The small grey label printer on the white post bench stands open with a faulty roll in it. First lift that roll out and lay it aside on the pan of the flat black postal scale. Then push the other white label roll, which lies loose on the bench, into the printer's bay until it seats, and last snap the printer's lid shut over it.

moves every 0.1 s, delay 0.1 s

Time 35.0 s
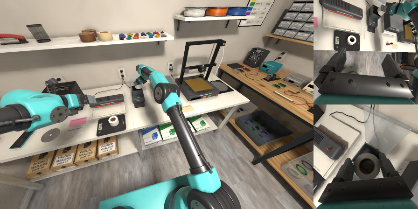C545 R457638468437567539552500585067 L418588342517566573593465510094

hold
R500500500
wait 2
R493503504500499500500
R486508508500498500500
R483515508500499500500
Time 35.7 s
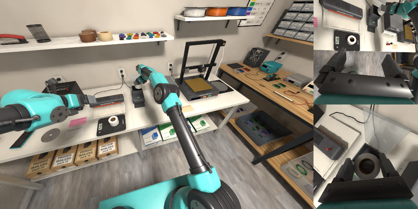C545 R456638469437567539552500585067 L418588342517566573593465510094

R486519508500501500500
R491525505500502500500
R497528502
R500524501
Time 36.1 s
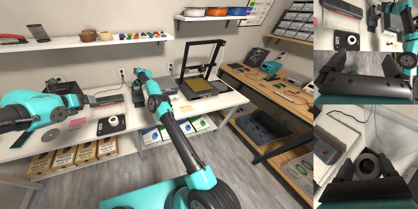C545 R450647472437567539552500585067 L418588342517566573593465510094

R499522500
R500515500
R501509500
R501504500
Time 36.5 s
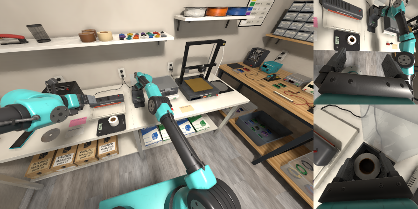C545 R450656472437567539553500585067 L418588342517566573593465510094

hold
hold
R500502500
R500500500
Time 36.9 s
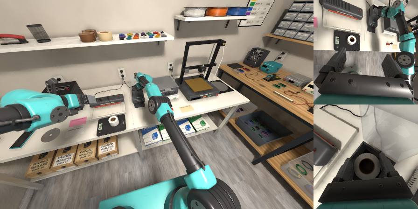C545 R450656472437567539553500585067 L418588342517566573593465510094

hold
hold
R500500500500500500514
R500500500500500500507
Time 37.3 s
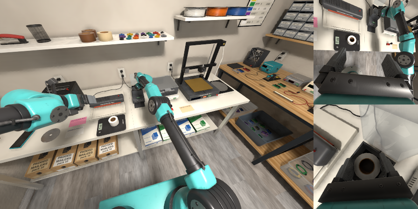C545 R450656472437567539553500585067 L418588342517566573593465510094

hold
hold
hold
hold
R500496500
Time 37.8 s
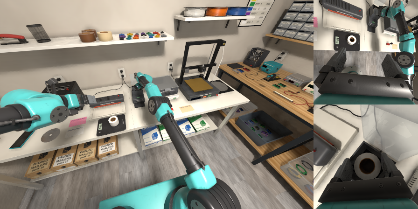C545 R450656472437567539553500585074 L418588342517566573593465510094

R501489499
R502479500502500503500
R504469503504499507500
R505468506506499510500
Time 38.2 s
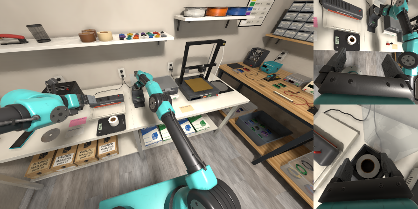C545 R451650472435564540553500585074 L418588342517566573593465510094

R507473508508501513500
R508478508508503514500
R508479509508506513500
R507482508508509511500
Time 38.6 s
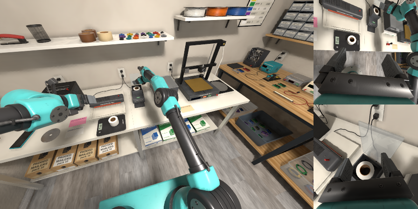C545 R454638475426546549555500584074 L418588342517566573593465510094

R508484509508511511500
R507484510508511510500
R504484511508510509500
R500484514508507509500
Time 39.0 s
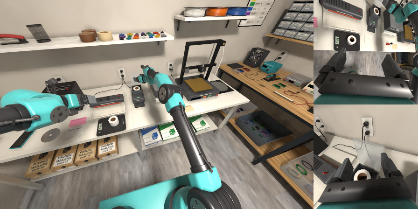C545 R457631479429528565567500574074 L418588342517566573593465510094

R493488519507503507500
R489493519504502505500
R489497515502502502500
R493499509501503501500
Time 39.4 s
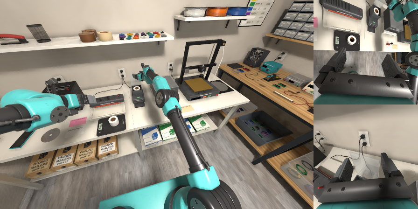C545 R454627487431516571572500570074 L418588342517566573593465510094

R496500504
hold
hold
hold
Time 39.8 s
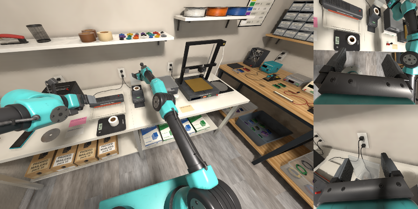C545 R453626488433516572573500568074 L418588342517566573593465510094

R500499491499497499500
R501498480497495497500
R504497472494494494500
R504500467491493491500
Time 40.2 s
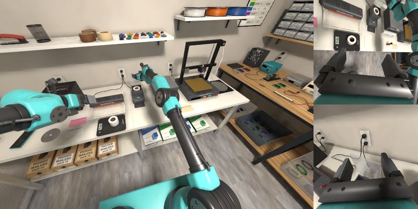C545 R453626483430520569570500571074 L418588342517566573593465510094

R505503469490492489500
R506505473490490487500
R505508478490490486500
R504509480490490486500
